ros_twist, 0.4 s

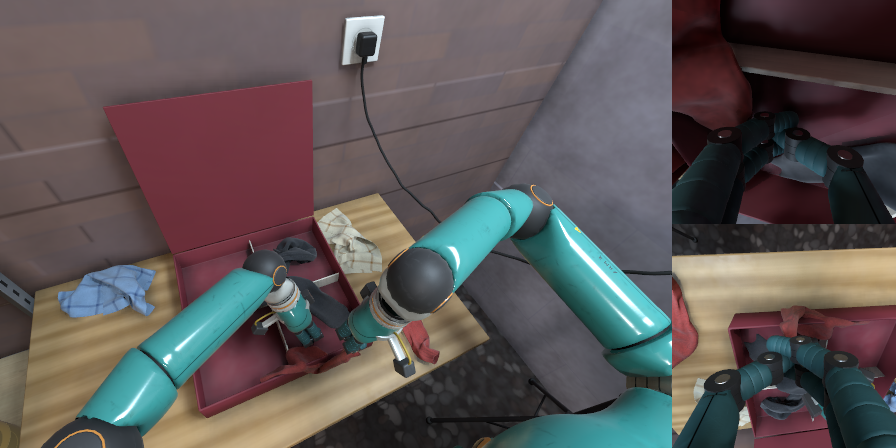R 383 115 908, 16 11 -98, -2 99 11, 0, tips 0 4 141, 12 -6 141, -12 -2 143. L 473 153 762, -21 -31 -93, 98 -2 -22, 0, tips 0 -3 141, 12 4 142, -12 3 144. Base. Camera 224 278 1447, 56 -34 -75, -43 -90 8

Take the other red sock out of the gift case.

right_twist: {linear: {x: 0.002, y: -0.001, z: 0.036}, angular: {x: 0.00, y: 0.00, z: 0.00}}
right_gripper: {position: 0.000}
right_thumb: {thumb_x: 0.000, thumb_y: 0.000, thumb_z: 0.000}
right_index: {index_x: 0.000, index_y: 0.000, index_z: 0.000}
right_middle: {middle_x: 0.000, middle_y: 0.000, middle_z: 0.000}
left_twist: {linear: {x: 0.000, y: 0.000, z: 0.000}, angular: {x: 0.00, y: 0.00, z: 0.00}}
left_gripper: {position: 0.000}
left_thumb: {thumb_x: 0.000, thumb_y: 0.000, thumb_z: 0.000}
left_index: {index_x: 0.000, index_y: 0.000, index_z: 0.000}
left_middle: {middle_x: 0.000, middle_y: 0.000, middle_z: 0.000}
cmd_vel: {linear: {x: 0.000, y: 0.000}, angular: {z: 0.000}}
